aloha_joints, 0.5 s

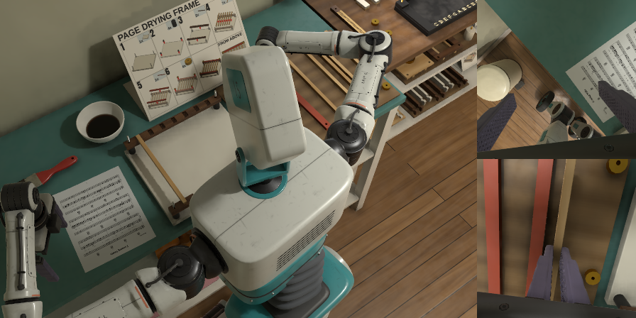R joints 95 66 -106 98 -90 78 -140, 455 -375 58, 0 0 -100, 13 99 0, 11. L joints 91 83 -71 115 99 -108 84, 353 405 213, 0 0 -100, 77 -64 0, 128. Torso joints 343. Base. Camera -356 416 1438, 42 -35 -84, -66 -75 -2
[1.596, 1.452, -1.243, 2.013, 1.731, -1.886, 1.466, 1.00, 1.665, 1.145, -1.853, 1.718, -1.563, 1.369, -2.444, 0.09, 0.343, 0.000, 0.000, 0.000]

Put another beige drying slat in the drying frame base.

[1.600, 1.450, -1.240, 2.010, 1.733, -1.892, 1.467, 1.00, 1.837, 1.024, -1.816, 1.795, -1.441, 1.526, -2.260, 0.06, 0.341, 0.000, 0.000, 0.000]
